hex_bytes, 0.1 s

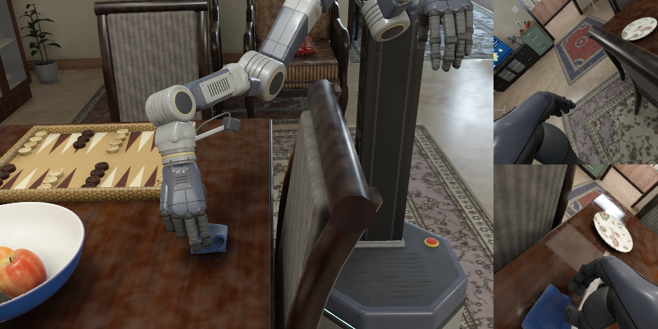R -107 530 732, 7 99 10, 11 10 -99, 23, tips 15 29 124, 24 66 125, 6 67 125, -10 40 65, -22 39 59. L 318 260 886, 0 100 0, 4 0 100, 96, tips 15 12 123, 21 -106 124, 4 -106 125, -13 -107 122, -28 -104 102. Camera 1316, -2 47 88, 100 5 0

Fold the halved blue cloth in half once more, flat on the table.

80580683580280A7FAB7B8008008008008008008007F37FA800800800800800800800800800800800800000800800800800800800800800800800800800800800800
